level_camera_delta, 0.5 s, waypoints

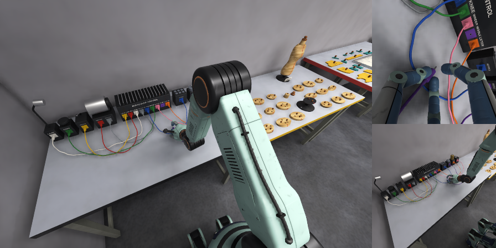R -70 658 552, -41 55 73, 62 -42 66, 17, tips 0 -13 146, 20 11 147, -11 7 146. Base. Camera 681, 0 75 67, 100 0 0

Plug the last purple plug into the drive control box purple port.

R503491495500500500498t500501500i500499500m501498499
